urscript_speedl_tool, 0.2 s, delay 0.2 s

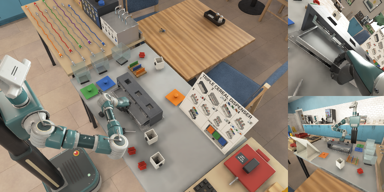R -132 1286 814, 11 99 -3, 80 -7 59, 25, tips 14 28 124, 23 67 125, 6 67 125, -10 43 56, -22 42 51. Base. Camera 1320, 0 82 58, 100 0 0

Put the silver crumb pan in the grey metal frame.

speedl(in_tool([0.003, 0.004, 0.015, 0.02, -0.01, 0.00]), a=5)
rq_move(229)
set_thumb([0.000, 0.000, 0.000])
set_index([0.000, 0.000, 0.000])
set_middle([0.000, 0.000, 0.000])
set_ring([0.000, 0.000, 0.000])
set_little([0.000, 0.000, 0.000])
set_base([0.000, 0.000, 0.00])
